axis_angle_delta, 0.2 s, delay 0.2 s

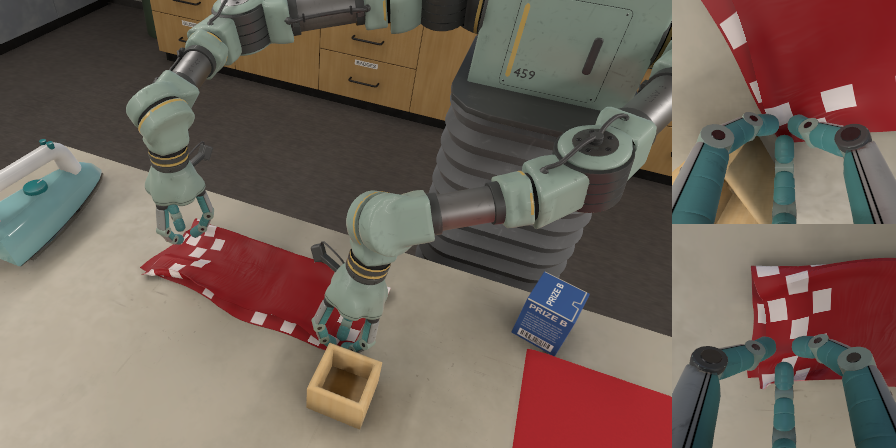R 479 -528 55, 0 0 -100, 52 85 0, 18, tips 0 -17 147, 15 8 147, -15 9 147. L 554 -195 17, 16 -13 -98, -98 -9 -15, 11, tips 0 13 146, 12 -7 146, -12 -6 147. Camera 1005 -60 699, -69 -24 -68, -37 93 5

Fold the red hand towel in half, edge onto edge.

right position: -1.8 0.9 -0.3; rotation: 0.80 0.60 -0.01 0.4; gripper: 1.9; thumb: 0.0 0.0 0.0; index: 0.0 0.0 0.0; middle: 0.0 0.0 0.0
left position: 0.0 0.1 -0.4; rotation: 0.71 0.51 0.49 0.2; gripper: 1.6; thumb: 0.0 0.6 0.2; index: 0.0 0.1 0.0; middle: -0.2 -0.1 0.1
